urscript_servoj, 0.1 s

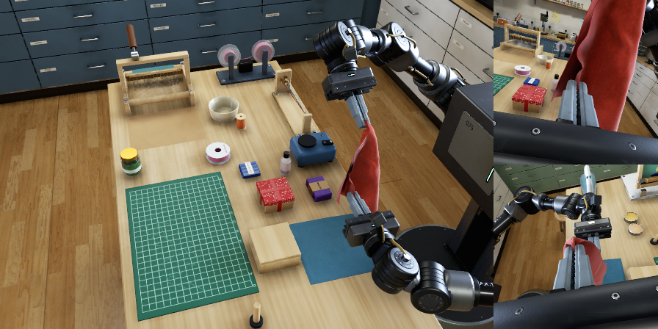R joints 130 1 -115 38 5 76 -53, 605 88 1198, -6 84 -53, 100 8 1, 2. L joints 102 44 -104 76 20 58 -70, 633 161 1032, -2 -100 1, -100 2 0, 2. Torso joints 474. Camera 1067 797 1816, -19 -71 -68, -97 26 0
servoj([2.2633, 0.0116, -2.0097, 0.6610, 0.0819, 1.3200, -0.9323]) # right
rq_move(251) # right
servoj([1.7841, 0.7696, -1.8111, 1.3234, 0.3565, 1.0199, -1.2277]) # left
rq_move(251) # left
set_torso([0.474])

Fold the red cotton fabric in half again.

servoj([2.3170, 0.0318, -2.0731, 0.7882, 0.0558, 1.1617, -0.9139]) # right
rq_move(246) # right
servoj([2.0595, 0.9485, -2.0100, 1.6336, 0.1836, 0.6911, -1.3152]) # left
rq_move(248) # left
